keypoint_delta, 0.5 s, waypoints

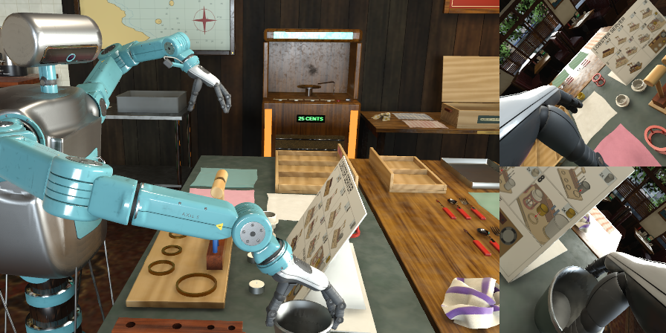R 103 509 734, 0 100 0, 100 0 9, 96, tips 15 -15 121, 21 105 124, 4 99 125. L -132 248 1484, 0 100 0, -99 0 16, 96, tips 15 12 123, 21 -106 124, 4 -106 125. Base. Camera 601, 0 28 96, 100 -1 0

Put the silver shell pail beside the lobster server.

R500489500511500500491500498t500516503i500489504m500492501 L500500500 B500500500
